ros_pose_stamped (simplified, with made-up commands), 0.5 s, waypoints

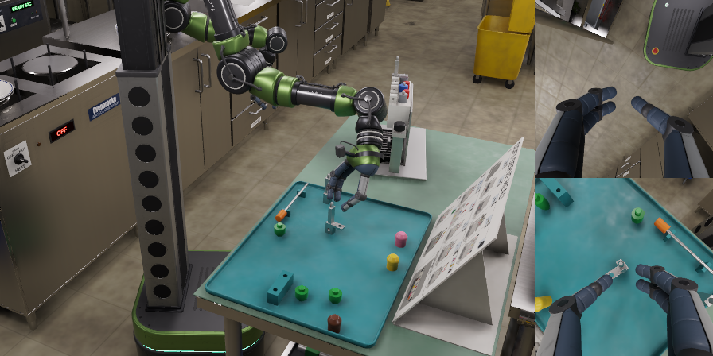R 436 -512 991, -44 -19 -87, -44 90 2, 31, tips 0 -25 145, 12 24 147, -12 24 146. L 249 227 910, 19 1 -98, -98 -4 -19, 20, tips 0 19 145, 12 -18 147, -12 -18 147. Base. Camera 287 -1719 1772, -2 86 -51, 100 2 0
right_pose: {position: {x: 0.4361, y: -0.5123, z: 0.9907}, orientation: {x: 0.222, y: -0.942, z: 0.045, w: 0.246}}
right_gripper: {position: 0.0315}
right_thumb: {thumb_x: 0.0000, thumb_y: -0.0245, thumb_z: 0.1451}
right_index: {index_x: 0.0115, index_y: 0.0244, index_z: 0.1468}
right_middle: {middle_x: -0.0115, middle_y: 0.0238, middle_z: 0.1465}
left_pose: {position: {x: 0.2495, y: 0.2265, z: 0.9104}, orientation: {x: -0.718, y: 0.689, z: -0.067, w: 0.071}}
left_gripper: {position: 0.0203}
left_thumb: {thumb_x: 0.0000, thumb_y: 0.0190, thumb_z: 0.1453}
left_index: {index_x: 0.0115, index_y: -0.0184, index_z: 0.1470}
left_middle: {middle_x: -0.0115, middle_y: -0.0184, middle_z: 0.1470}
base: {forward: 0.0000, left: 0.0000, turn_left: 0.000}

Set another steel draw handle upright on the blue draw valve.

right_pose: {position: {x: 0.4225, y: -0.5242, z: 1.0012}, orientation: {x: 0.155, y: -0.987, z: -0.034, w: 0.036}}
right_gripper: {position: 0.0312}
right_thumb: {thumb_x: 0.0000, thumb_y: -0.0246, thumb_z: 0.1451}
right_index: {index_x: 0.0115, index_y: 0.0245, index_z: 0.1468}
right_middle: {middle_x: -0.0115, middle_y: 0.0232, middle_z: 0.1467}
left_pose: {position: {x: 0.2496, y: 0.2265, z: 0.9104}, orientation: {x: -0.718, y: 0.689, z: -0.067, w: 0.070}}
left_gripper: {position: 0.0208}
left_thumb: {thumb_x: 0.0000, thumb_y: 0.0192, thumb_z: 0.1453}
left_index: {index_x: 0.0115, index_y: -0.0183, index_z: 0.1470}
left_middle: {middle_x: -0.0115, middle_y: -0.0183, middle_z: 0.1470}
